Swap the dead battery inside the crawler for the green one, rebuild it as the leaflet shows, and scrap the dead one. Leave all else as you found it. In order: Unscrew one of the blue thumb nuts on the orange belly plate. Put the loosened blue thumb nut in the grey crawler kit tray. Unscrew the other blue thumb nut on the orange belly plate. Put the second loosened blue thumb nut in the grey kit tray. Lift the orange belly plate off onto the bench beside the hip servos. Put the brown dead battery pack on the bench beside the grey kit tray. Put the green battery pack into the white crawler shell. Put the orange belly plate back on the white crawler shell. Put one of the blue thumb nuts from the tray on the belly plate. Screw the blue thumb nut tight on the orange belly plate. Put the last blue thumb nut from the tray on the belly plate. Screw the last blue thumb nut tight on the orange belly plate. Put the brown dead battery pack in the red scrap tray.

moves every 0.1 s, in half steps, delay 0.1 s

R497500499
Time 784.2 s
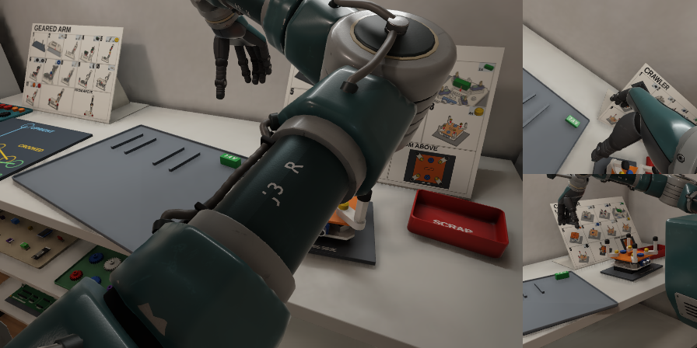C531 R487543403500600499544500590096t515488623i521606624m504606625r487607622l472604602e524518316

B500500495
B500500481
B500500461
B500500444
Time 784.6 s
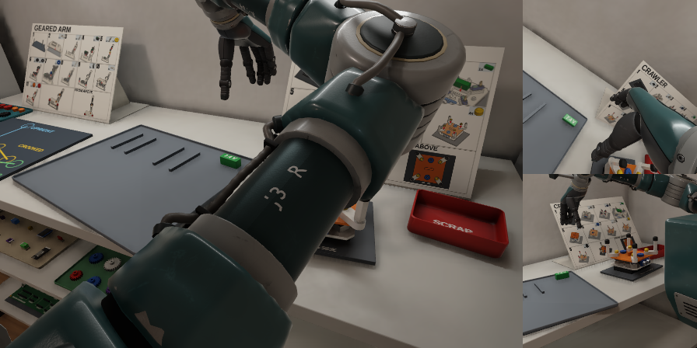C531 R491543401500600499546501589096t515488623i521606624m504606625r487607622l472604602e525518315

B500500435
B500500434
R496498500 B500500439
B500500450
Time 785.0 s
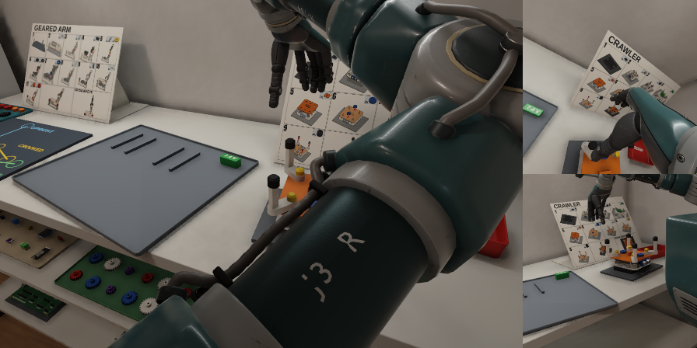C531 R516543387500600500562501579096t515488623i521606624m504606625r487607622l472604602e533518297

B500500467
B500500486
hold
hold
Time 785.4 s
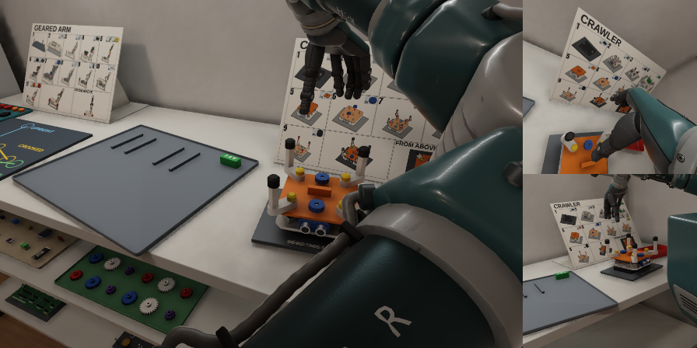C531 R527543380500600500568501573096t515488623i521606624m504606625r487607622l472604602e537518286

hold
hold
hold
Rm500498500
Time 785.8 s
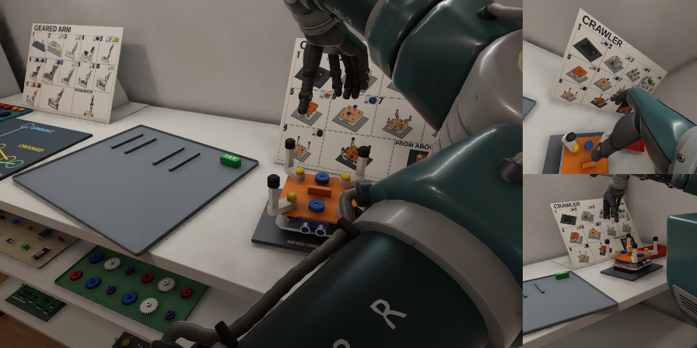C531 R526543380500600500568501574096t515488623i521606624m504606625r487607622l472604602e536518287

Ri498500500m500481499r500489501l500498501
Ri496500500m500456485r500458494l502476507
Ri495500500m502444462r502436467l506446496
Rm502458456r503448447l507439468
Ri498500500m502482468r502476456l504462454
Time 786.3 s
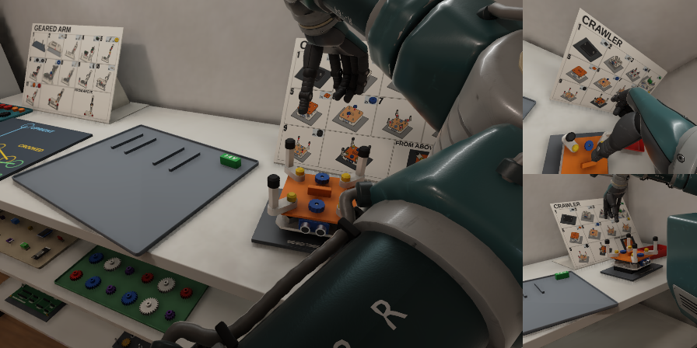C531 R526543380500600500568501574076t515488623i517605624m505553600r488551603l476564606e537518286

Rl502488463
Rm500499494l500500483
Rm500500496r500501495l501500495
R494500500r500501496
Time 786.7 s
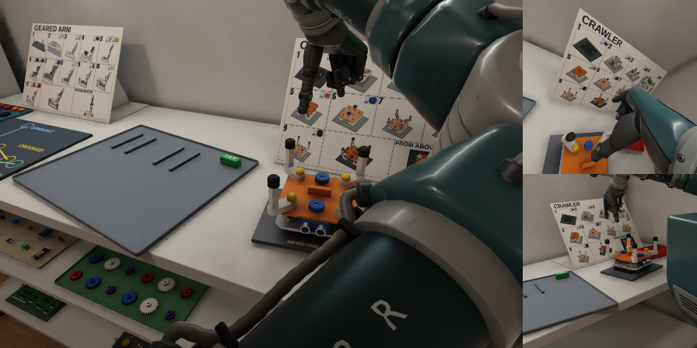C531 R526543380500600500568501574072t515488623i516605624m506544577r490539570l478539561e536518286

R486500503501500504500l500500499
R473502508506498510500l500500499e500500500
R456502513510498520500e499494498
R439500515513498527500e500490494
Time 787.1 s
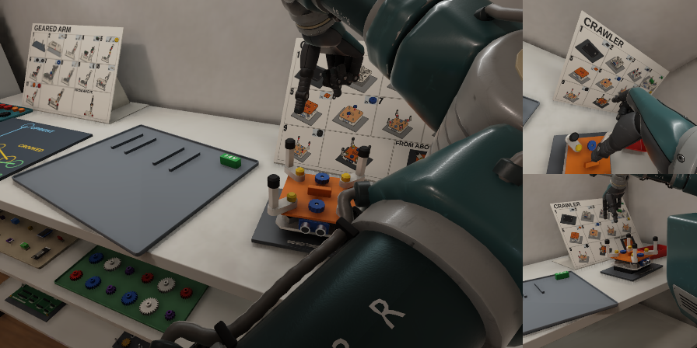C531 R523543381495600502567502574072t515488623i516605624m506544575r490540567l478539560e536518286

R420498517517498536500e500494496
R405496516518500546500e502494495
R391492513516502556500e502492493
R377486510515504565500e500488494
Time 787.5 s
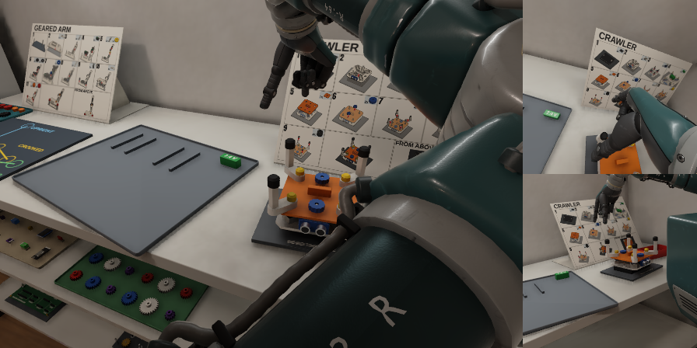C531 R508543385472595512565510575072t515488623i516605624m506544575r490540566l479539560e536516286

R368476503511508577500e501488491
R365466496506512586500e501488491
R367454490499516595500e501488491
R374446486489522601500e499486492
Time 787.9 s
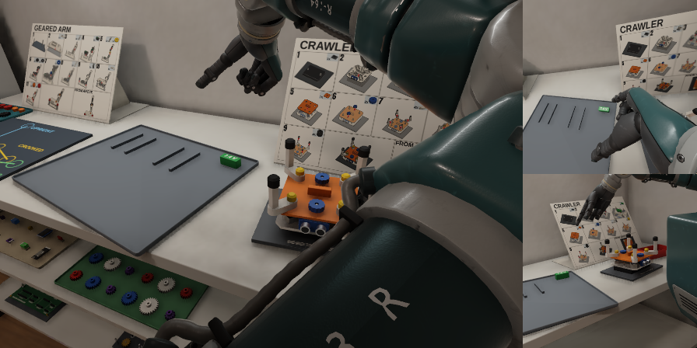C531 R481538387430568522558536573072t515488623i516605624m506544575r490540566l479539560e536513284

R388436484480526607500e500484489
R406432486472530612500e500486489
R430430491464534615500e501486487
R454436497456536617500e500488489
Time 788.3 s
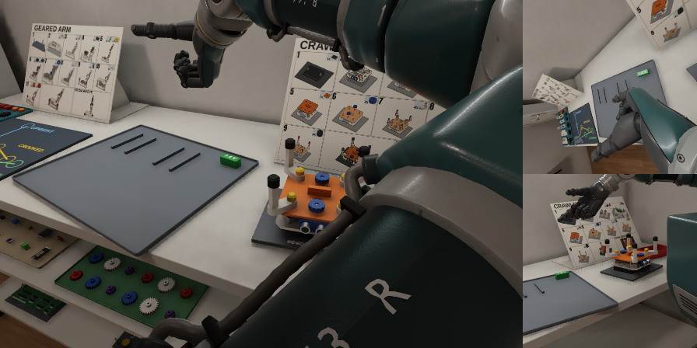C531 R457523384406508534527577558072t515488623i516605624m506544575r490540566l479539560e536509282

R477444503451538614500e500488489
R500460511446542612500e500488489
R521476515442544609500e499486487
R536498516443544605500
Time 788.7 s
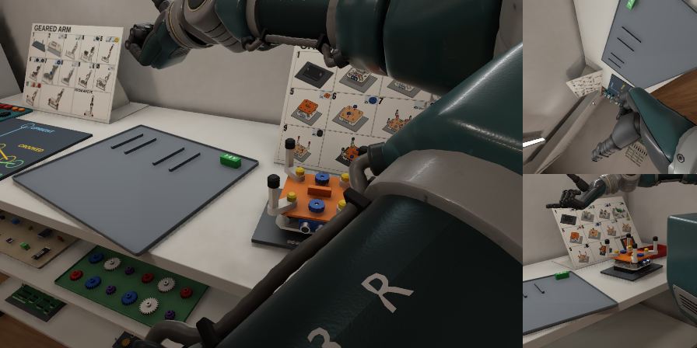C531 R453509386437457564468590529072t515488623i516605624m506544575r490540566l479539560e535505279

R549516515445546599500
R556532510449548593500
R558544505452548586500
R558552499455546576500
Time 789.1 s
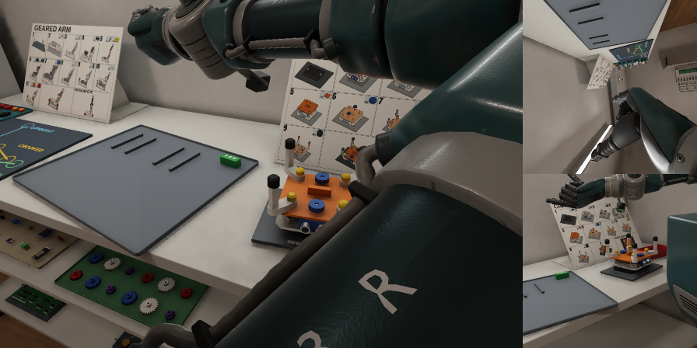C531 R465512391495463593420557519072t515488623i516606624m506544575r490540566l479539560e535502276

R555556493460544568500e498490490
R551556486467542558500e497488493
R543552483472540548500e497488493
R536546482477534539500e498492494
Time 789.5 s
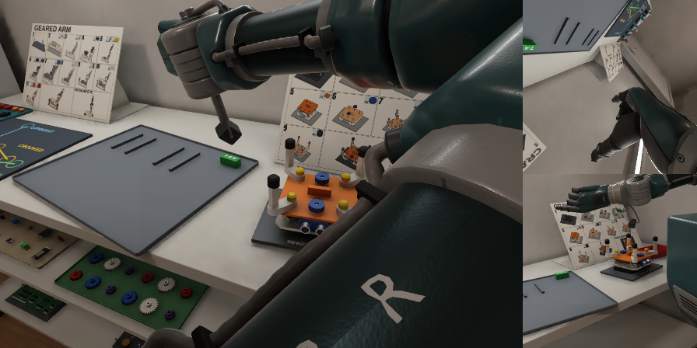C531 R479525389536498593409520536072t515488623i516605624m506544575r490540566l479539560e535500274

R528538484482528531500e499494496
R521528487487520520500e499496496
R510516492492512512500e499496498
R502506495
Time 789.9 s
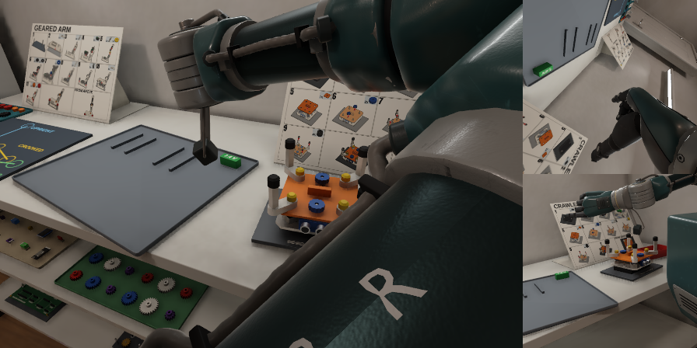C531 R487534385552520583415505552072t515488623i516605624m506544575r490540566l479539560e534499273

hold
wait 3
R496500500
R494500500
hold
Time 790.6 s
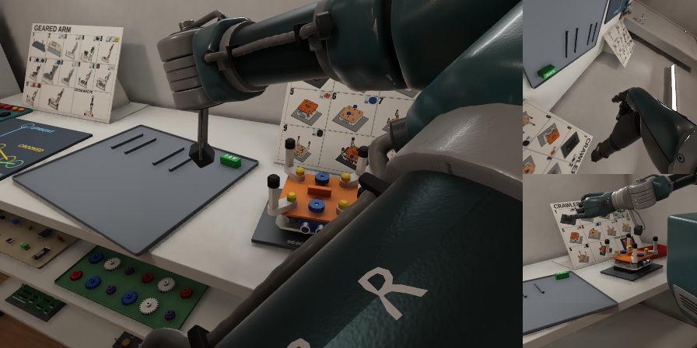C531 R487534385553522582416504554072t515488623i516605624m506544575r490540566l479539560e534499273

hold
R496498500
hold
R499500498497506503500t500504501i500496501
R503502492487516510500t500510501i500491501
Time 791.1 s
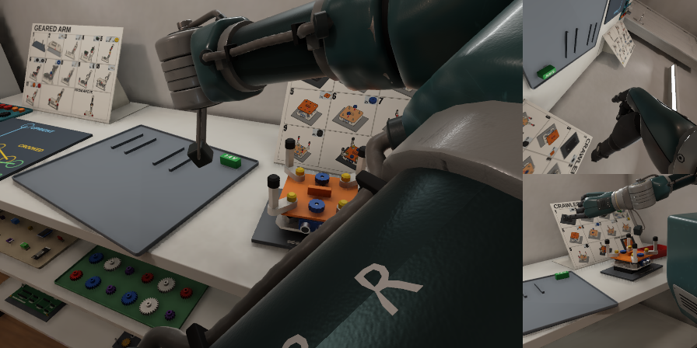C531 R487534385553522582416504554072t515488623i516605624m506544575r490540566l479539560e534498273

R507504486479526517500t500511501i500489501
R513506478473534524500t500513500i500487500
R521510472469542530500t500512500i500487500
R528514467466546535500t500513500i500487500
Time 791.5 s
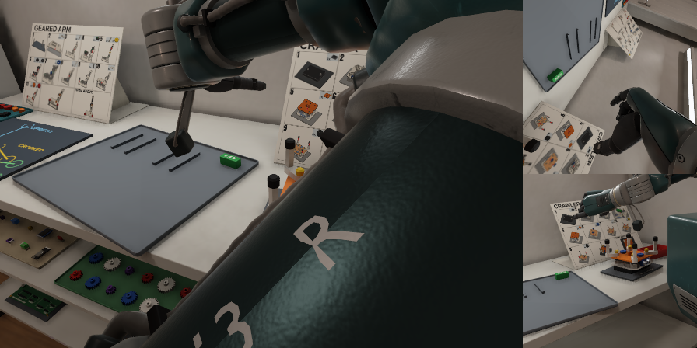C531 R490536381563542565427503569050t515502624i516591625m506544575r490540566l479539560e527490273

R531516464469550540500t500514500i500487500e481476490
R536520460471552546500t500512500i500487500e496490489
R539520458475554551500t500510500i500495500e508502488
R541522458478554554500t500502500i500496500e521512483
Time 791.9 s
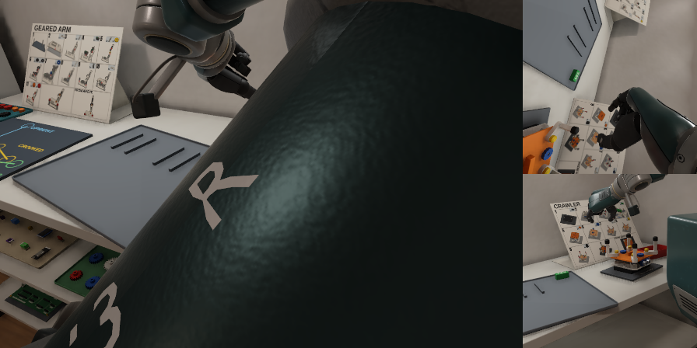C531 R496541373565568535451502587029t515516624i516576625m506544575r490540566l479539560e525487271

R541526458483554554500t500501500i500498500e529520480
R541528458489552554500i500499500e536526471
R541528458495550552500t501515497i501485497m500500498r500500498l500500499e541530462
R542530455498548550500t500503500i499499500m500500499r500500499l501500500e544534453
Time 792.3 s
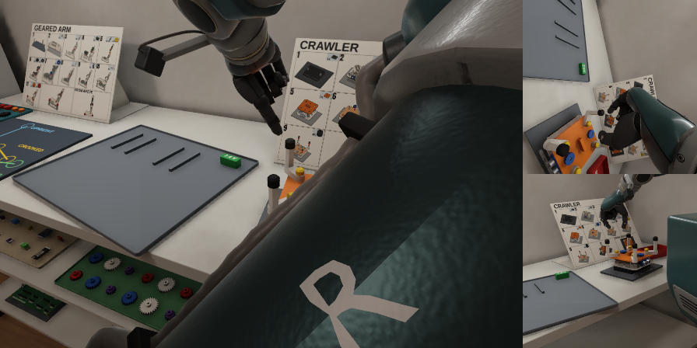C531 R504547363540591505487501599024t515519624i516573625m506544575r490540566l479539560e531490266

R541534456503544544500t501513498i501488498m500500499r500500499l500500499e544536448
R539536457505538539500t499495501i499507501m500500501r500500501l500500501e541538445
R534538461506530530500i499505501e535536447
R527538466503518518500
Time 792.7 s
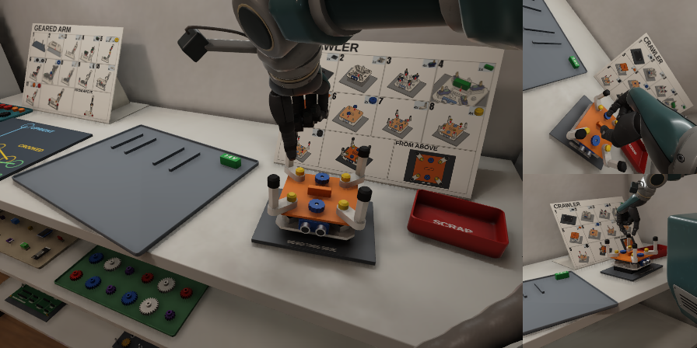C531 R513555353506600499521500598012t516528624i516566624m506544574r490540566l478539559e541499253

R518534474501508508500
R510530483
R506524489
R502518495500500500500
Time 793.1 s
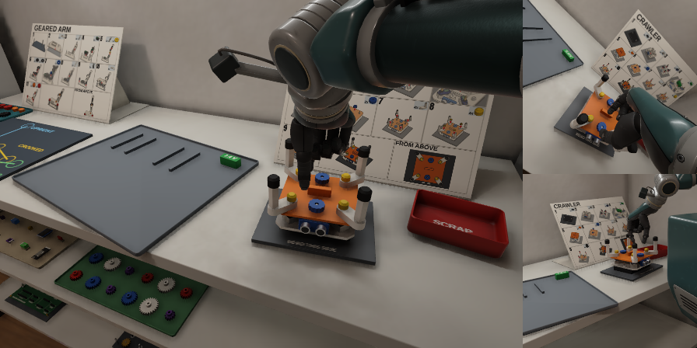C531 R516561348500600500527501596020t515523624i515571625m506544574r490540566l478539560e544503249

R499514498
hold
R497502499
hold
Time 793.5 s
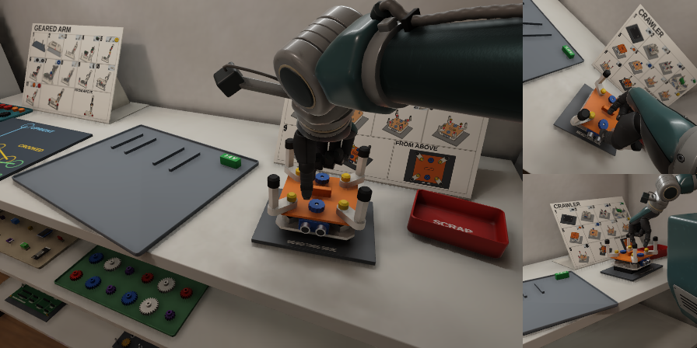C531 R517564347500600500527501596020t515523624i515571625m506544574r490540566l478539560e545504248

hold
R497500499
R497504499
R497510497
R497512497
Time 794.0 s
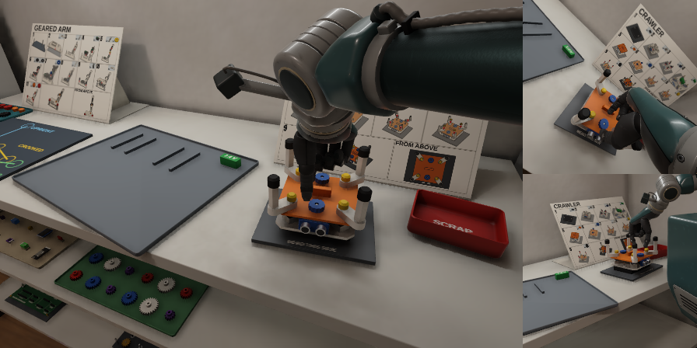C531 R517565347500600499527501596020t515523624i515571625m506544574r490540566l478539560e545505248

R498510494
R498510494
R497510497
R498510501
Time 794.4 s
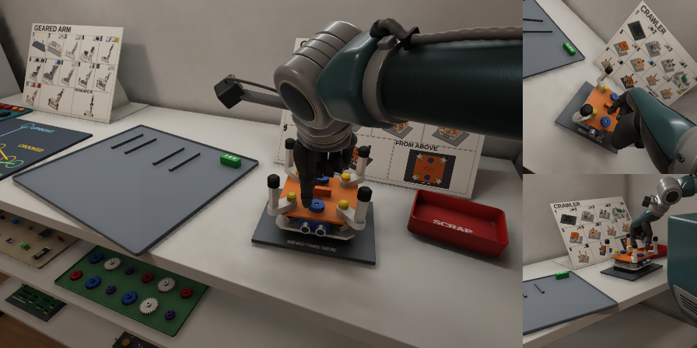C531 R517567346500600500527501596020t515523624i515571625m506544574r490540566l478539560e545505247

R501510502
R501510504
R503510503e500500500
R503508503
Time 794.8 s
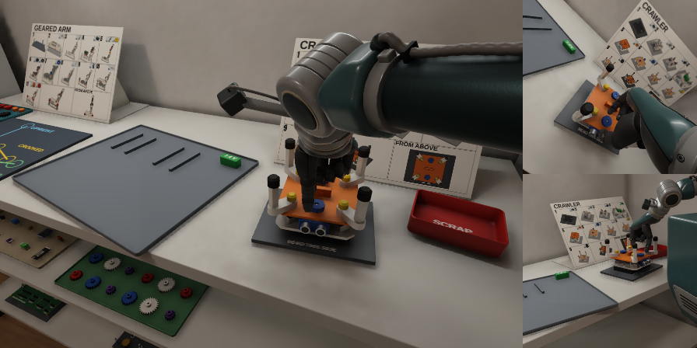C531 R518570346500600499527501596020t515523624i515571625m506544574r490540566l478539560e546506248

R503508503
R501510504
R503510503
R503508503
